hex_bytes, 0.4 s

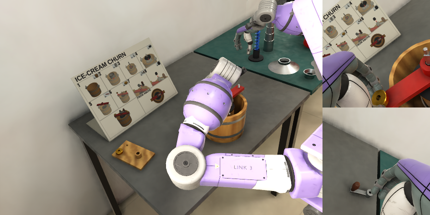R 289 596 1130, 0 100 0, -42 0 91, 47, tips 15 16 124, 24 77 125, 7 78 125, -10 40 66. L 64 610 753, 0 100 0, 65 0 -76, 19, tips 15 -30 124, 23 -66 125, 6 -62 124, -10 -43 55. Base. Camera 1557, -9 61 79, 99 14 0

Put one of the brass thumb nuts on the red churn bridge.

8008008008008008008318008008008008008008008008008008008008017F880280E80395BF5B8047F48007FE8107FE800800800800800800800800800
